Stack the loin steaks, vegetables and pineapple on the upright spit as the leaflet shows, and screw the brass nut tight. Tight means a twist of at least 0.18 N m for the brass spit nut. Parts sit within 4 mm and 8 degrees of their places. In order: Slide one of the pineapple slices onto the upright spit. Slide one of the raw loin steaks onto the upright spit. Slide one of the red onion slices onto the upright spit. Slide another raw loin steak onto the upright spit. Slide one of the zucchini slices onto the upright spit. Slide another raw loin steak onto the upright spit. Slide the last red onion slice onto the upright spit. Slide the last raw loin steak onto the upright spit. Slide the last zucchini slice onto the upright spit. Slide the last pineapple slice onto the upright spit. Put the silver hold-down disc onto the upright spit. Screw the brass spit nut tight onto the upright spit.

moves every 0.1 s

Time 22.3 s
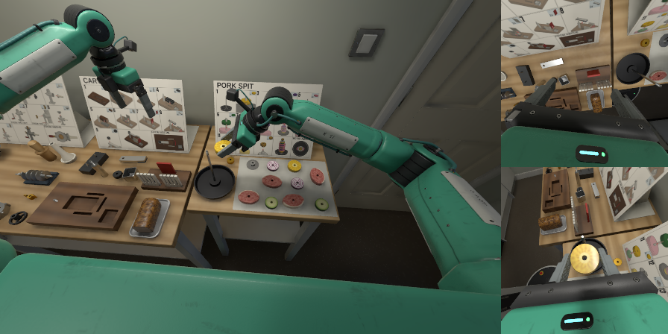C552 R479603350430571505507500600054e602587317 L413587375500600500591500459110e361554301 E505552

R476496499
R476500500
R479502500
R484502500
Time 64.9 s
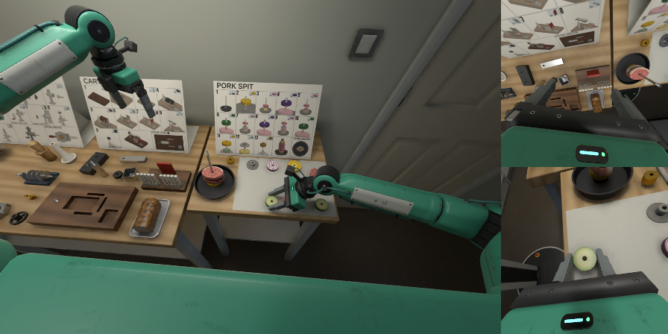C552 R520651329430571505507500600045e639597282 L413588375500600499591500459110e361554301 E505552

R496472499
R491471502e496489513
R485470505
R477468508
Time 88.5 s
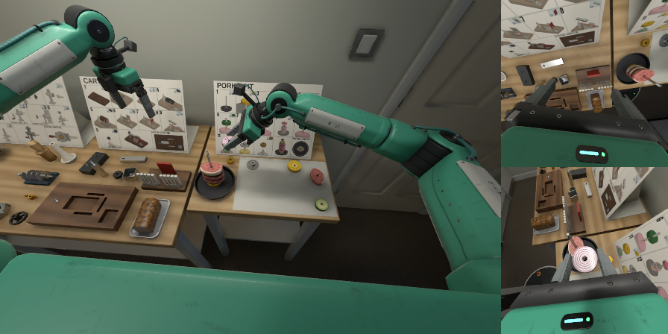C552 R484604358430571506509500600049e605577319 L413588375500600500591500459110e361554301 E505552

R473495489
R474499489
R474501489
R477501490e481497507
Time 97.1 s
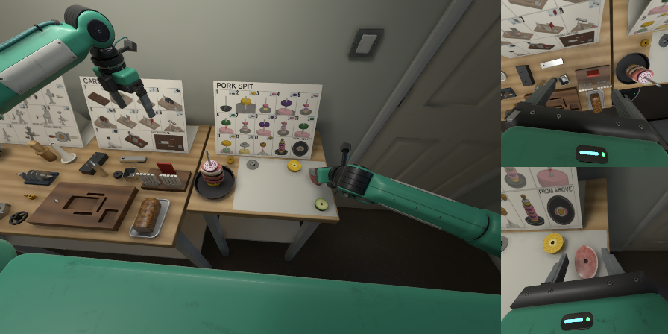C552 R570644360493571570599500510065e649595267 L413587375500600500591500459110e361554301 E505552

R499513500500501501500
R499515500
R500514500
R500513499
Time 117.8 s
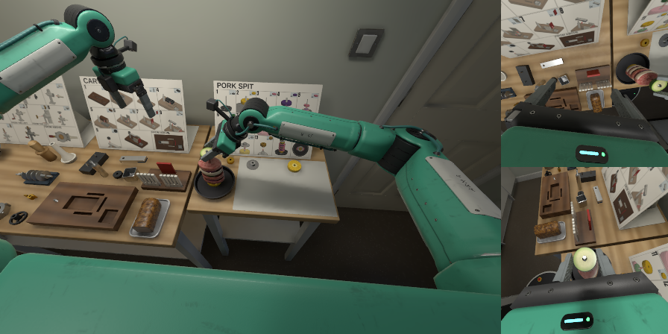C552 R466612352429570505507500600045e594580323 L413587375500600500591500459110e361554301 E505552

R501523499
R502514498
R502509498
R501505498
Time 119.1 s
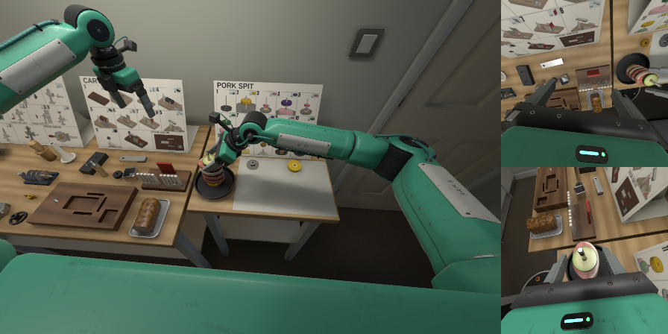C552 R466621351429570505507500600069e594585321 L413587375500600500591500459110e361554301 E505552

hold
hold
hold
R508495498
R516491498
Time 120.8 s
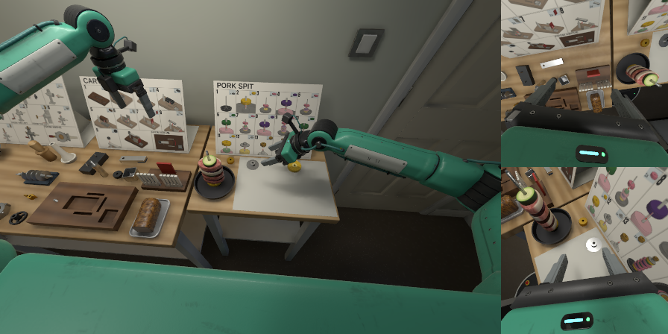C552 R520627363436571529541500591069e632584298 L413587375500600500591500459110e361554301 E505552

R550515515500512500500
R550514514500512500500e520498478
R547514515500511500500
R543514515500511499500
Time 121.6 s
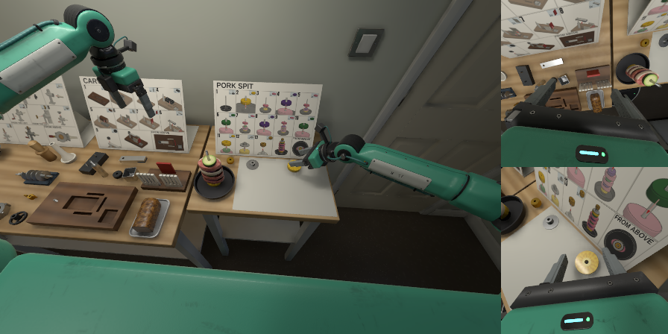C552 R548642373444571544562500579069e644586284 L413587375500600500591500459110e361554301 E505552

R500509498
hold
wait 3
R499499499
hold
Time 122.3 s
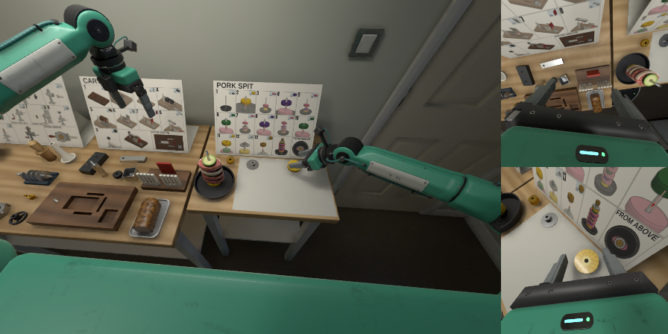C552 R548644372444571544562500578069e643587284 L413587375500600500591500459110e361554301 E505552

R499499499
hold
hold
hold
R500506499
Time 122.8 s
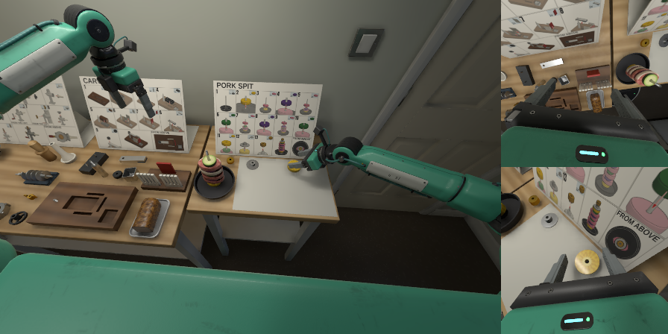C552 R547644372444571544562500579069e643587284 L413587375500600500591500459110e361554301 E505552

R500514499
R500516499
R501514499
R501512499
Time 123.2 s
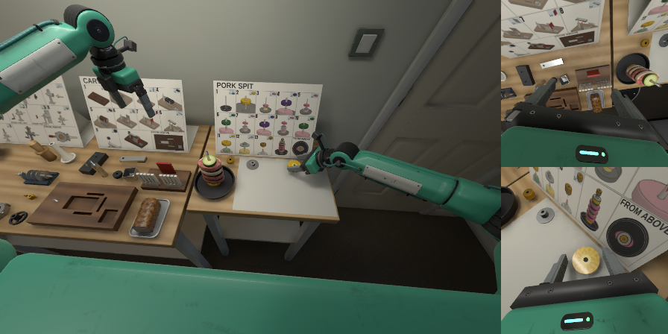C552 R547650372444571544562500579069e642590284 L413587375500600500591500459110e361554301 E505552

R500510499e497502503
R500505499
R500501499
hold
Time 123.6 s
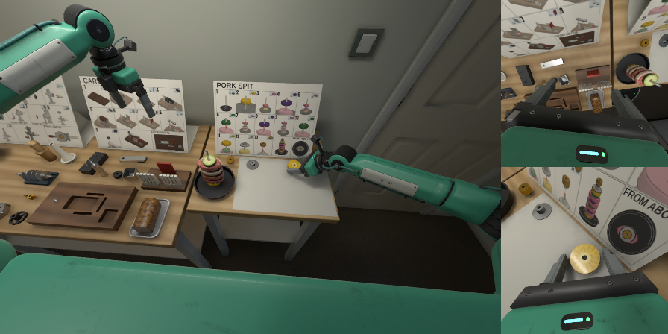C552 R547653373444571544562500579069e641590284 L413587375500600500591500459110e361554301 E505552

R500499498500500500494
hold
R500499499500500500494
hold
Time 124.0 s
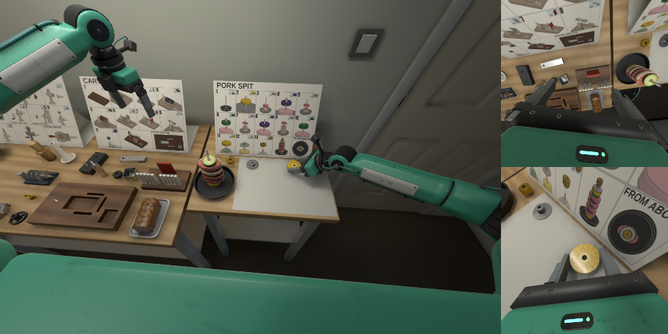C552 R547653372444571544562500579057e641590284 L413587375500600500591500459110e361554301 E505552

R500499499500500500494
hold
hold
hold
R500491500500500500494
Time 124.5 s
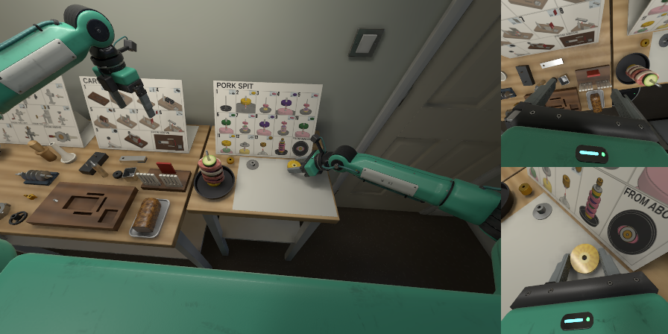C552 R547653372444571544562500579055e641590284 L413587375500600500591500459110e361554301 E505552

R500483500
R500476499
R498473498501499500500
R490473495500497500500
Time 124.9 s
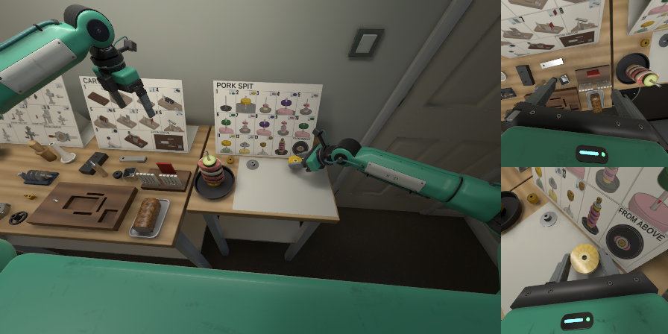C552 R547644372444571544562500579054e643587284 L413587375500600500591500459110e361554301 E505552

R480474492500494500504
R470473490500492500500
R462472488500490500500e487492520
R458470488500489500500e483492524
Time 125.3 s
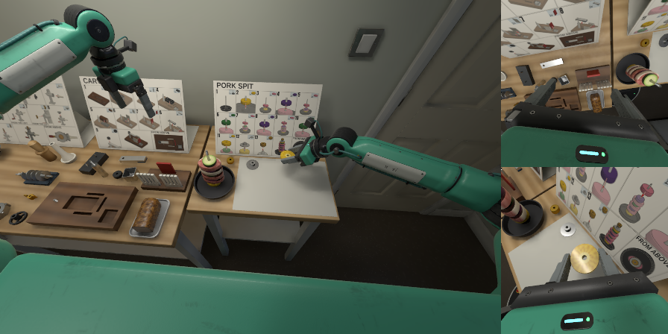C552 R535633369440571537552500585054e640584290 L413587375500600500591500459110e361554301 E505552

R457470488500488501500e481493525
R457471488500488501500e479494525
R458472487500489500500e477494525
R459472487500489500500e476492525
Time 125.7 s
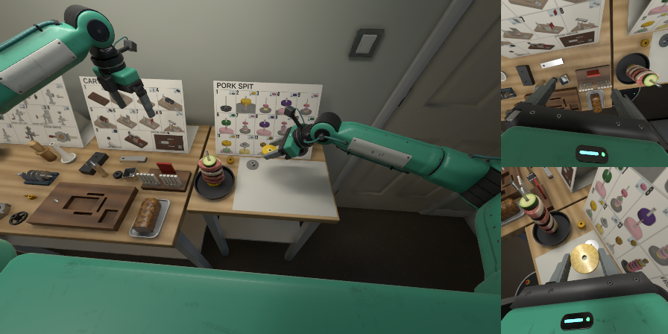C552 R516621364434571526537500593054e631581300 L413587375500600500591500459110e361554301 E505552

R459472488500489500500
R459472488500488500500
R459473486500488501500
R460474486500489501500
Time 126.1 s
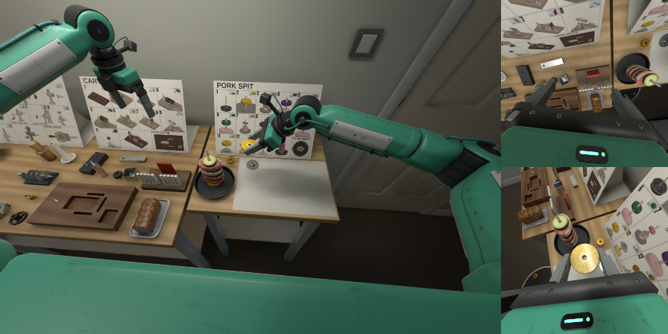C552 R498609359431571514520500598054e620577311 L413587375500600500591500459110e361554301 E505552

R461476488501490500500
R465482490501492500500
R469488491500495501500
R473494492
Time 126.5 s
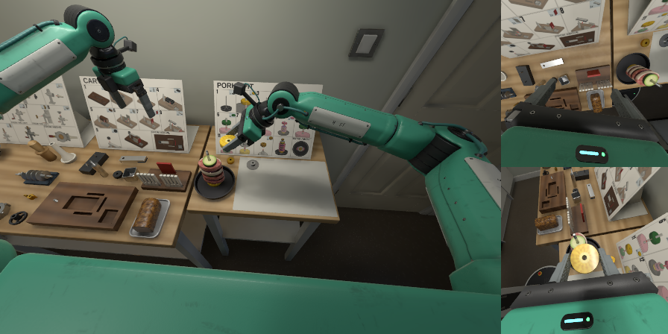C552 R482602355429571506508500600054e608574318 L413588375500600500591500459110e361554301 E505552

R474498493500499500500
R476501494
R478502494
R483501495
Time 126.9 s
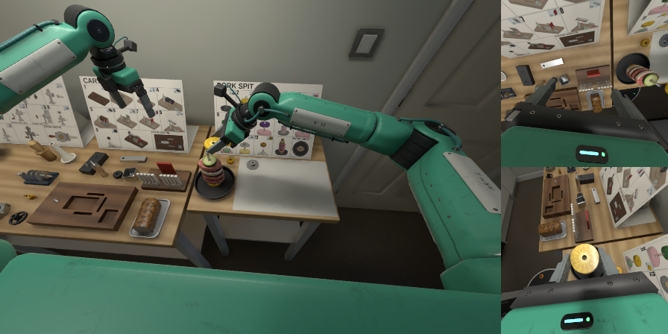C552 R471602352430571505507500600054e598574322 L413587375500600500591500459110e361554301 E505552

R489500496e489498504
R493501496
R494501496
hold
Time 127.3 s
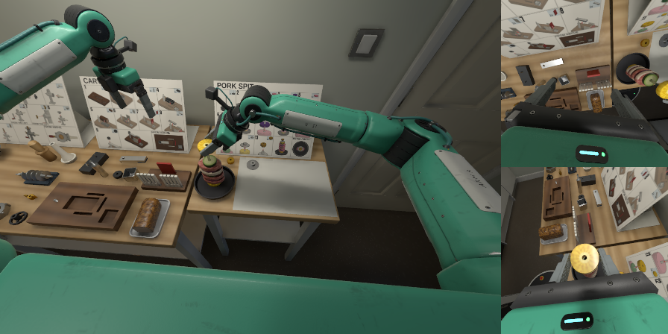C552 R467603351429571505507500600054e595574324 L413588375500600500591500459110e361554301 E505552

R499499499
hold
hold
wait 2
R502499498
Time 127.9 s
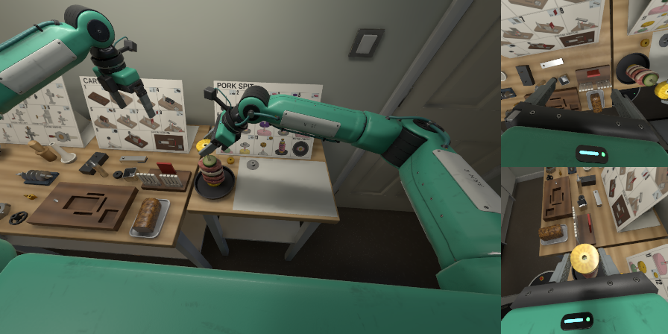C552 R466603351429571505507500600054e594574324 L413588375500600500591500459110e361554301 E505552

hold
R502499499
hold
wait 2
R500501498
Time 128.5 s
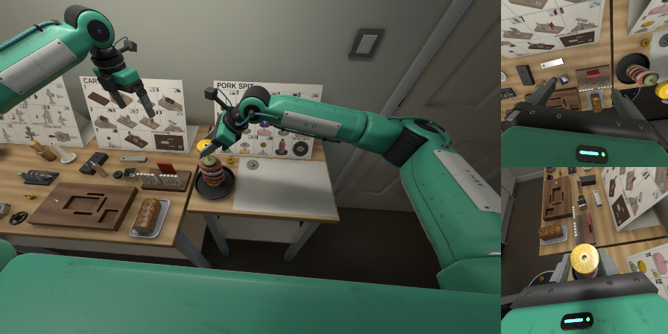C552 R466603351429571505507500600054e595574324 L413588375500600500591500459110e361554301 E505552

R500504498
R500505499
R500505499
R500505499
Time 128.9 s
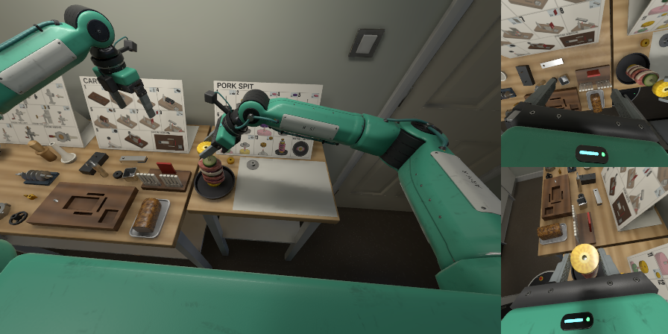C552 R466606351429571505507500600054e594575323 L413588375500600500591500459110e361554301 E505552

R500505499
R501505499
R501505499
R501503499
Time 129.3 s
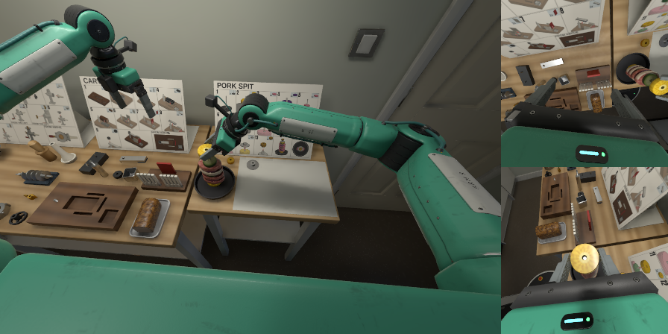C552 R466608351429571505507500600054e594577323 L413588375500600500591500459110e361554301 E505552

hold
hold
R501500498
R501502498
R501504499
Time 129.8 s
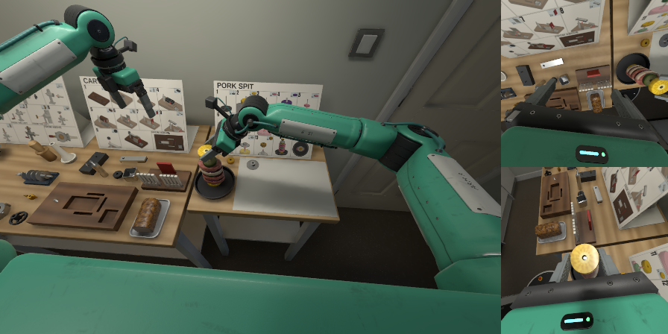C552 R466609351429571505507500600054e594577323 L413588375500600500591500459110e361554301 E505552

R501506499
R501510499
R501513499
R501512498
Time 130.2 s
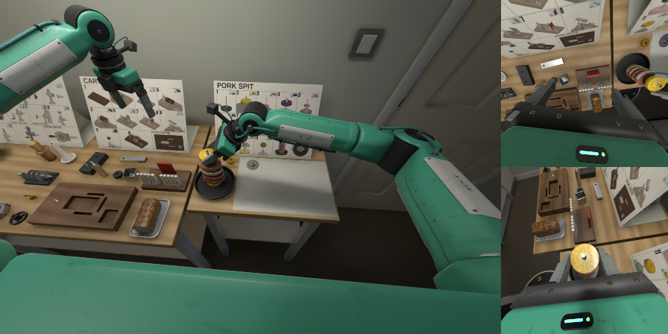C552 R466614351429571505507500600054e594580322 L413588375500600500591500459110e361554301 E505552

R500509498
R501506499
R501505499
R501503498
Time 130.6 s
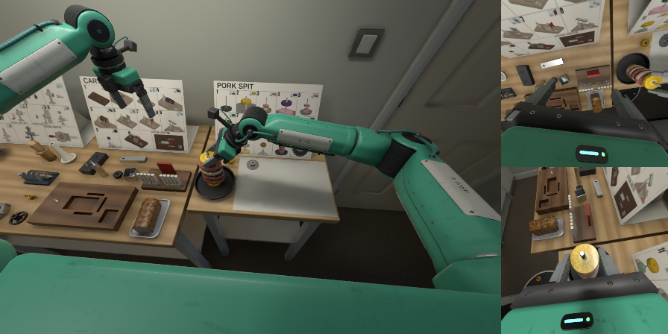C552 R466617351429571505507500600054e594582322 L413588375500600500591500459110e361554301 E505552

R501501498
hold
hold
R501501498500500500515
hold
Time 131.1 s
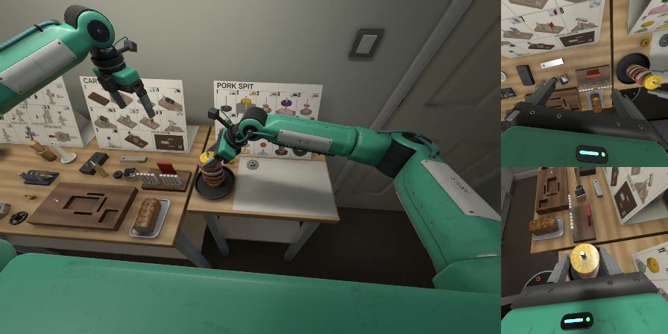C552 R466617351429571505507500600059e594582322 L413588375500600500591500459110e361554301 E505552

hold
hold
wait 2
R508497498
R516494498
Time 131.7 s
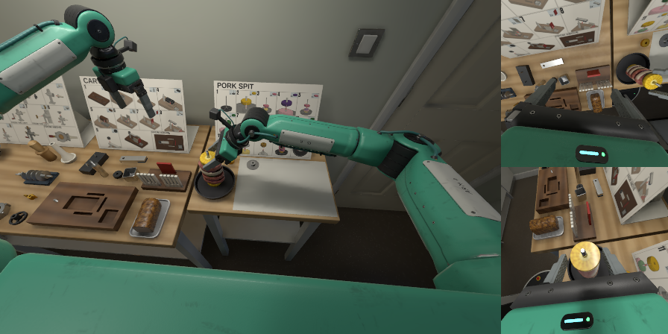C552 R467617351429571505507500600069e595582321 L413588375500600500591500459110e361554301 E505552

R524491498
R528489497500500500497
R529492500500501500500
R529498505500503500494
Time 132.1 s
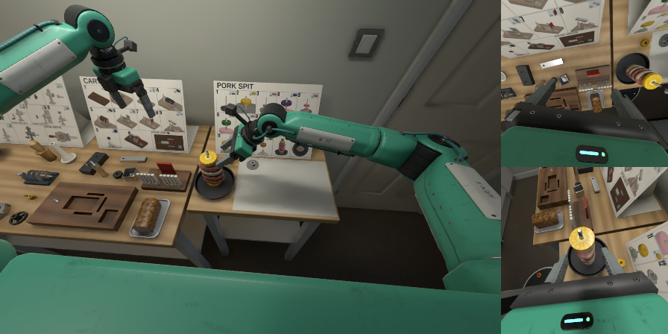C552 R478614351429571506508500600066e605580318 L413587375500600500591500459110e361554301 E505552

R529508515500507500500
R528516524500512500494e518503490
R529522530500514500500
R531524533500514500494
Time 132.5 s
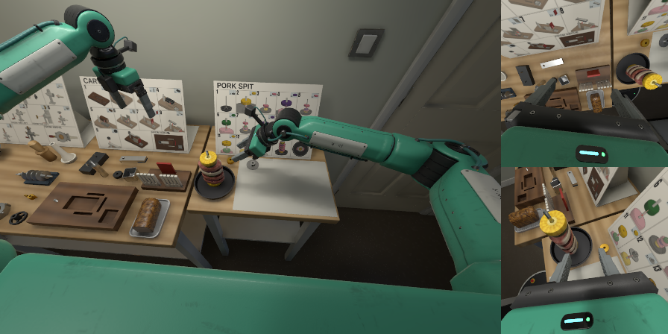C552 R492622362432571518526500597048e613582314 L413588375500600500591500459110e361554301 E505552

R531524533500515500500
R529522530500514500494
R522522521500510500500
R514523512501507500494
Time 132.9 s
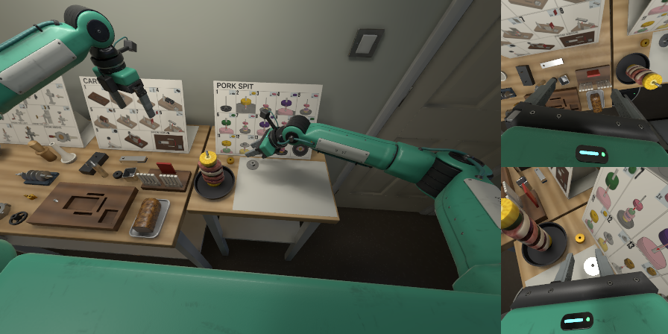C552 R502632374436571529542501591036e617586310 L413588375500600500591500459110e361554301 E505552

R507524506
R503523502
R502520500
R501515499
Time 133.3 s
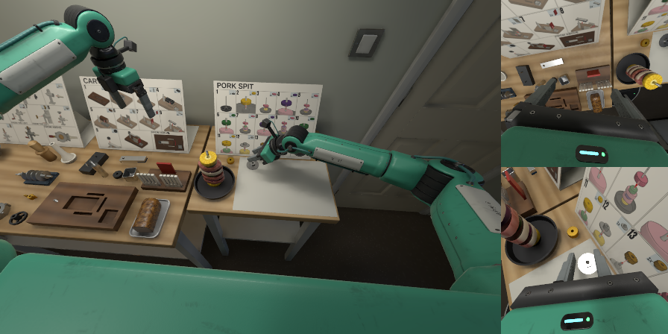C552 R503641375436570531544500590036e616591308 L413588375500600500591500459110e361554301 E505552

R501508499
R501502499
hold
hold
R500506499
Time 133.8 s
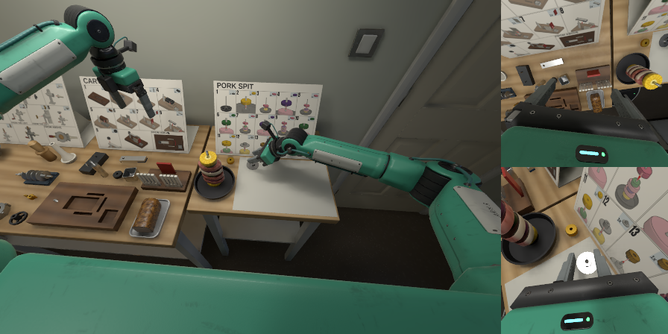C552 R503643375436570531544500590036e616592308 L413588375500600500591500459110e361554301 E505552

R500514500e495503502
R500516500e495505501
R501513500
R501512499
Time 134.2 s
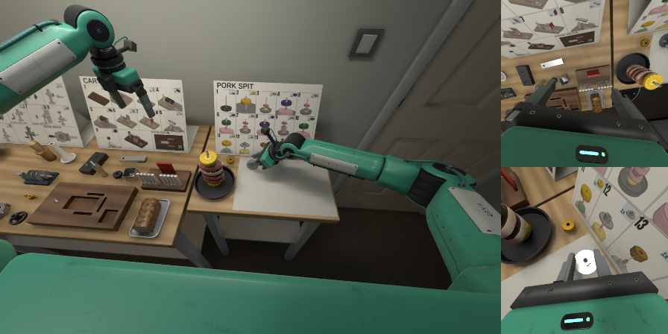C552 R503649376436571531544500590036e615594307 L413587375500600500591500459110e361554301 E505552

R501511499
R501506499
hold
R501500499
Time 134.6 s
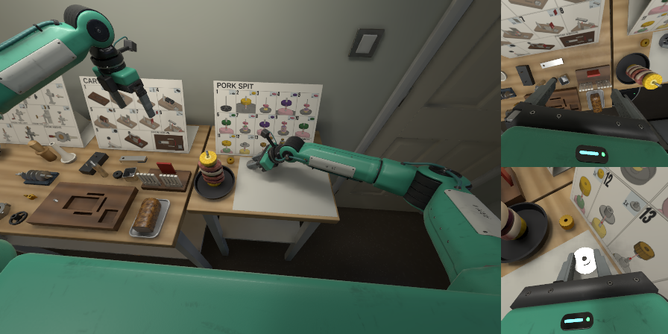C552 R503653376436570531544500590036e614596307 L413587375500600500591500459110e361554301 E505552

R501500499500501500493
hold
R501500499500500500493
hold
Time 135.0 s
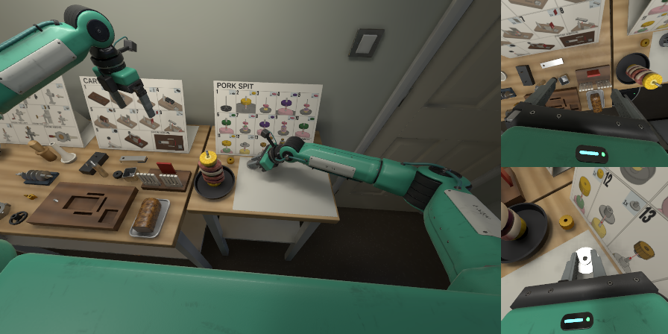C552 R503653376436570531544500590024e614596307 L413587375500600500591500459110e361554301 E505552

R501500499500500500493
hold
R501500499500500499493
hold
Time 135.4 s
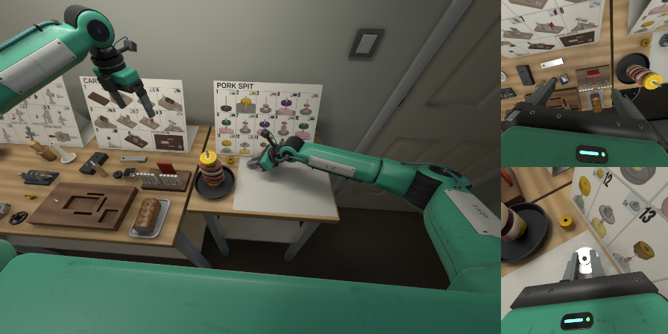C552 R503653376437571531544500590021e614596307 L413587375500600500591500459110e361554301 E505552

R501500499500500500500
hold
hold
R501491499
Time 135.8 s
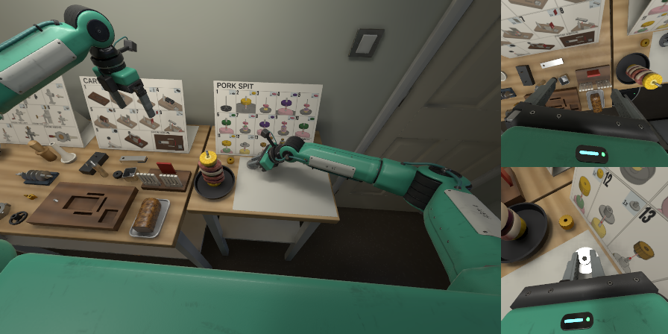C552 R503652376436571531544500590021e614596307 L413587375500600500591500459110e361554301 E505552

R501482499
R500473499
R499469498
R497467496500498500500
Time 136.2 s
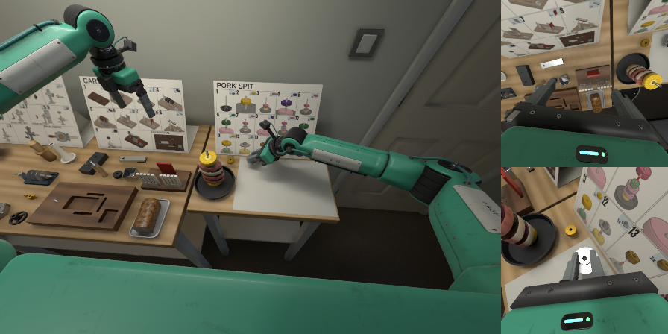C552 R503641376437571531544500590021e616592308 L413587375500600500591500459110e361554301 E505552

R493466494500496500500
R486463489500493500500
R479459484500490500500e491480513
R476456482500487500500
